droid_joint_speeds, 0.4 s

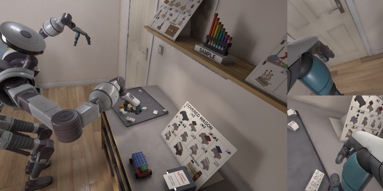R joints 137 69 -97 114 57 -91 91, 735 -433 99, 1 0 -100, 68 -73 0, 16, tips 24 33 133, 26 83 135, 9 55 93. L joints 133 85 -60 117 83 -95 40, 599 481 328, 0 0 -100, -98 -18 0, 119, tips 21 14 152, 30 -130 154, 6 -130 154. Torso joints 273. Camera 269 -1279 866, 46 71 -53, 87 -47 11

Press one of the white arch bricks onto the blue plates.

[-0.14, -0.10, -0.04, 0.01, -0.08, -0.01, 0.23, 0.87, 0.000, 0.000, 0.000, 0.000, 0.000, 0.000, 0.000, 0.000, 0.000, 0.00, 0.02, -0.04, 0.01, -0.01, 0.03, 0.00, 0.00, 0.000, 0.000, 0.000, 0.000, 0.000, 0.000, 0.000, 0.000, 0.000, 0.014]
